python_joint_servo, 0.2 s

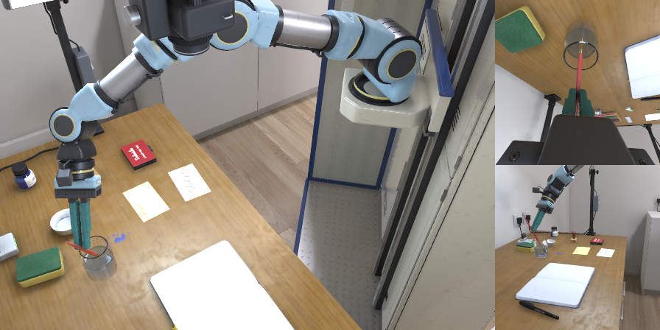R joints 59 64 0 61 43 52 83, 644 -700 146, 54 12 -83, -20 98 1, 6. Torso joints 701. Camera 1125 -247 896, -71 -15 -69, -21 98 -1
arm.servo_j([1.037, 1.115, -0.005, 1.068, 0.744, 0.903, 1.443])
arm.gripper.move(0.006)
torso.move(0.701)

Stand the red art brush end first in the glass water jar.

arm.servo_j([1.040, 1.126, -0.002, 1.070, 0.746, 0.894, 1.433])
arm.gripper.move(0.000)
